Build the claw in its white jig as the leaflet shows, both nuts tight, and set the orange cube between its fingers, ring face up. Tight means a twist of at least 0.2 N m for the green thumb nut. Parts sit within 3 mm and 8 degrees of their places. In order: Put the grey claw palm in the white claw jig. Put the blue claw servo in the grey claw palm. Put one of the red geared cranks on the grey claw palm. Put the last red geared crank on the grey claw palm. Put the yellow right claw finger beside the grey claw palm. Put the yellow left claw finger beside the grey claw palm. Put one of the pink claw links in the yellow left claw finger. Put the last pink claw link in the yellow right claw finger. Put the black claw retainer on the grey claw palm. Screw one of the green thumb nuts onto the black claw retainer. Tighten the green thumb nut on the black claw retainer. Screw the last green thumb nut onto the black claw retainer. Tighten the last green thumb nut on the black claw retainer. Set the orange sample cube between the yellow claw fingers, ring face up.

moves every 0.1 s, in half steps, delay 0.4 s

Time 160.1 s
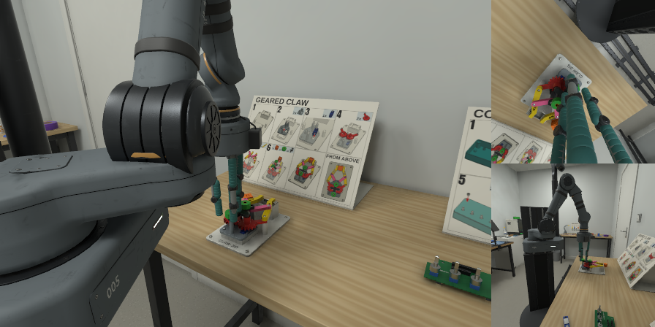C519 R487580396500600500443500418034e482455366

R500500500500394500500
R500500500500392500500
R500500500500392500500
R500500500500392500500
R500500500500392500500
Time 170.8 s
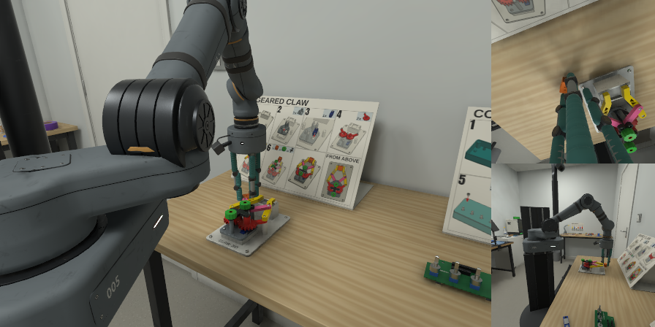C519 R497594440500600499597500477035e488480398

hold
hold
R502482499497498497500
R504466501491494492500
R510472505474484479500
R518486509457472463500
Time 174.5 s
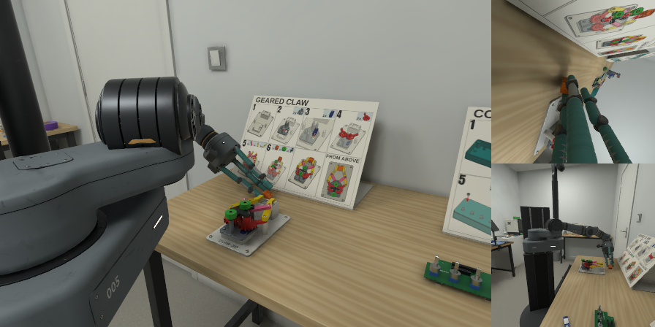C519 R508592445571557459568459561029e461532420

R491514505
hold
hold
hold
R500500500500500500500
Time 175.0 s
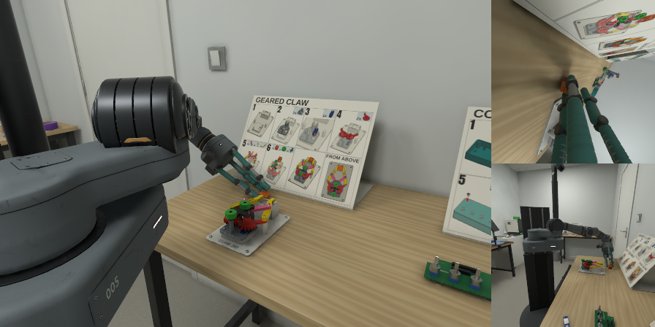C519 R506593446572556458568459561030e459534421

hold
hold
hold
R500502500500500500512
hold
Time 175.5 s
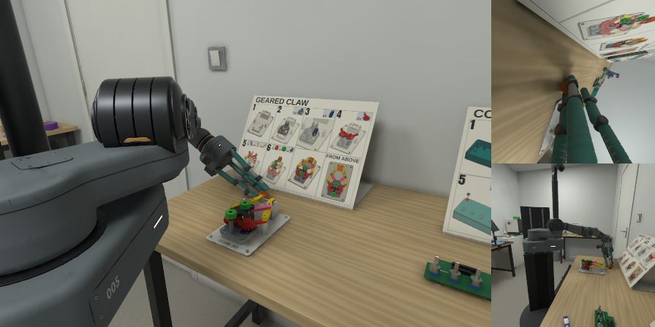C519 R506593447572556459568459561029e459533421

hold
hold
hold
hold
R500494500
R500478500501500502500
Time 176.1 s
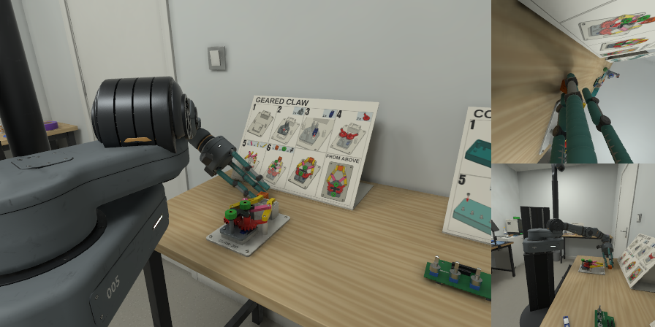C519 R506594446572556459568459561042e459534421

R502466499504498511500
R504472499511494534500
R507486496517490555500
R507496496522488564500e587460422
R504500499525486566500e588468420
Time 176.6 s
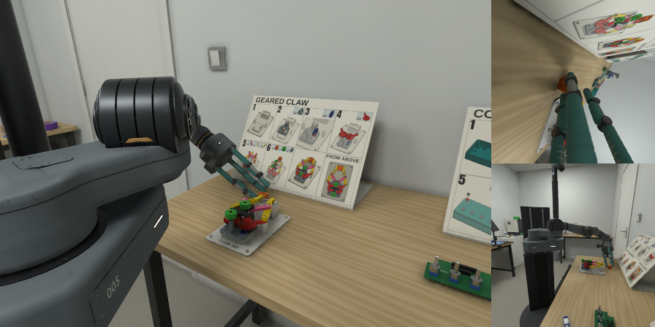C519 R506589447570559460568460561042e460529420

R502504499527484565500
R503502501527484561500e582470426
R503500501524486549500
R501500502521490540500
R499502503515492529500
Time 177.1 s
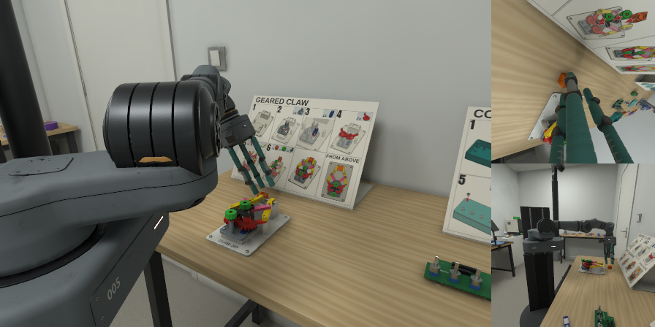C519 R507588446531593482575488565042e481519400

R501500502510494518500
R500500500505498509500
hold
hold
R500506500
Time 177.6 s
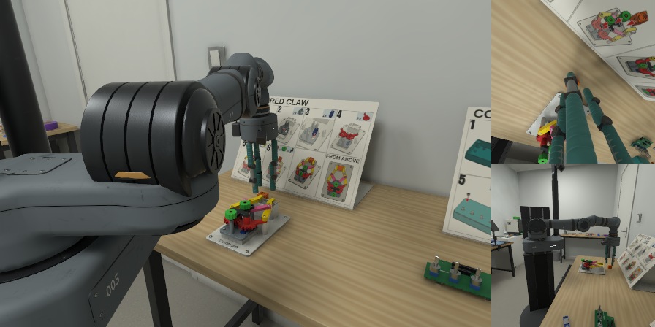C519 R507588446501600499570500571042e494516389

R500512500
R500516500500498500500
R500516500
R500514500
R498508501
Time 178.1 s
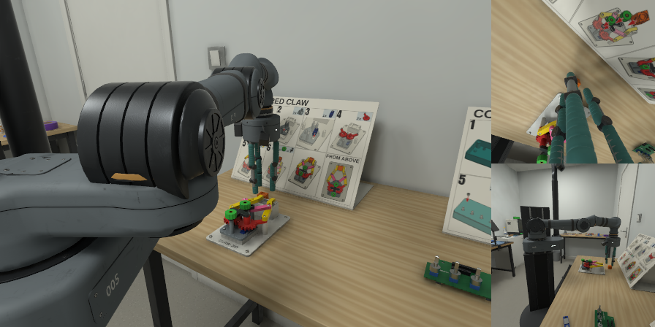C519 R507589446500600499571501571042e494517389

R498506501
R500504500500500500474
hold
R500502500
hold
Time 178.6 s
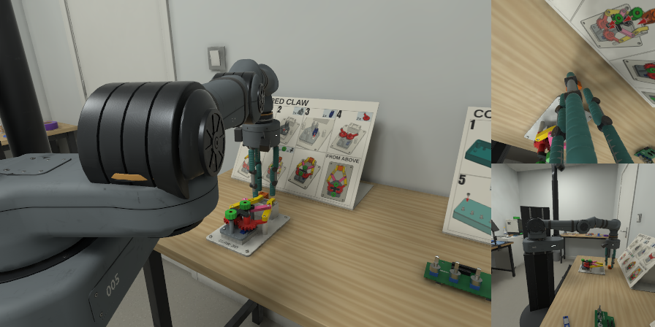C519 R507592446500600499570501571042e494519389

hold
hold
hold
hold
R500476500
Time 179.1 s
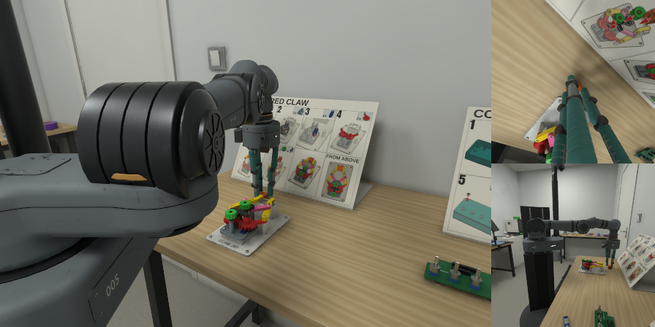C519 R507593446500600499570501571029e494519389

R499450498500504500500
R502432487503526501500
R502432474505552503500
R504444465506570505500
R502466460504578507500
R503482461502580508500
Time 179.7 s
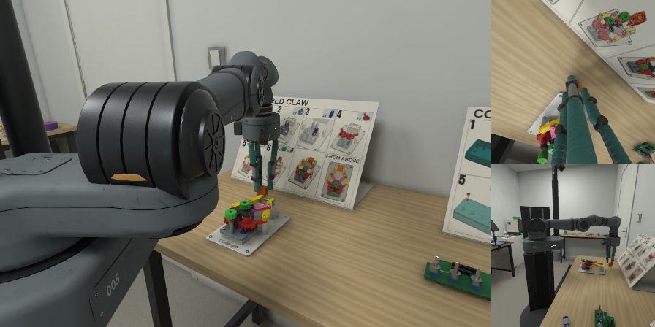C519 R507584445500600500575500566029e494514387

R503488461502580508500e499476450
R503494461505580509500
R503498461506580511500e495492445
R504502461504580511500e495502449
R503506463502578512500e494500454
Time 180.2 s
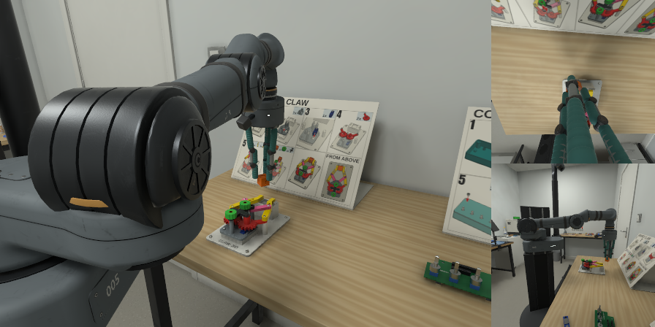C519 R508575435498600506600502501029e494509374

R503510470502566512500e492500461
R502508474501552510500
R502508485500534506500
R499518490499518503500
R501510497500508500500
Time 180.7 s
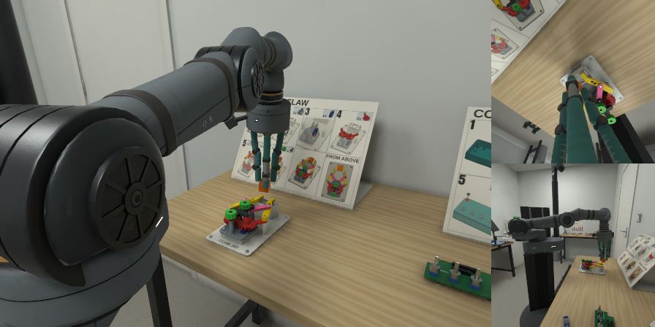C519 R508576426495599512579511440029e493509363

hold
hold
hold
hold
R499504503
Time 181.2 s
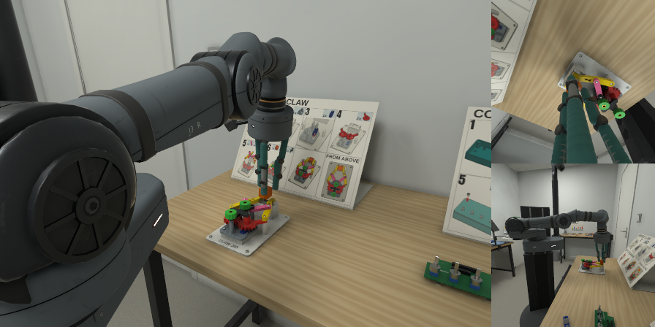C519 R509578423495599514563514423029e491511358

R499508503500502500500
R501508502
R500506500
R502504499
R502504499
R502504499497500499500
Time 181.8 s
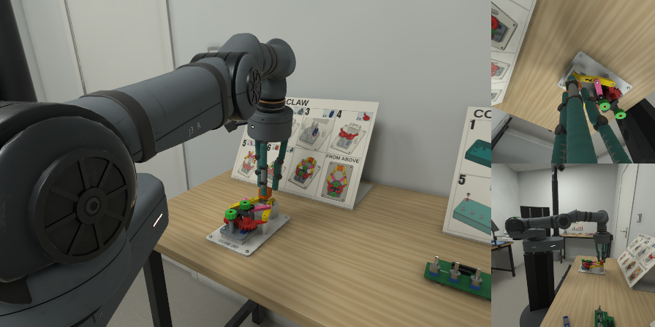C519 R508579423495599514562514423029e491511358

R500506500496500495500
R497506503496500493500
R496508501496500495500
R498510501
R500508500
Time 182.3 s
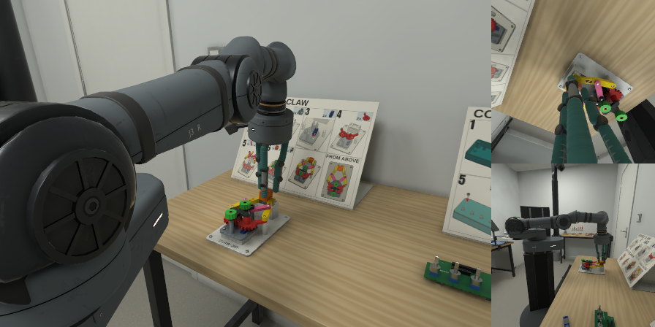C519 R509580423495599513562513423029e491512359

R501504497
R501502497497500499500
R502504499493500498500
R501506502489500499500
R501508504485500500500
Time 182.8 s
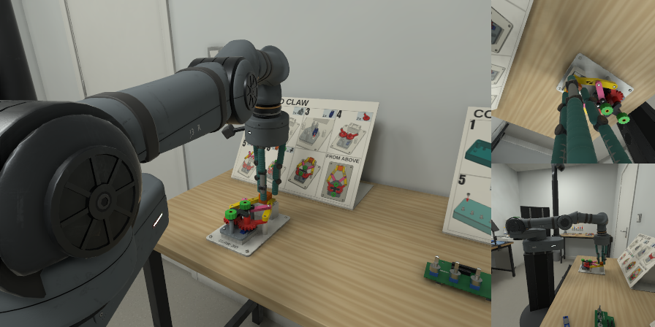C519 R508582424498599511563510423029e490513360

R499508504485500498500
R499508504
R501506502
hold
hold
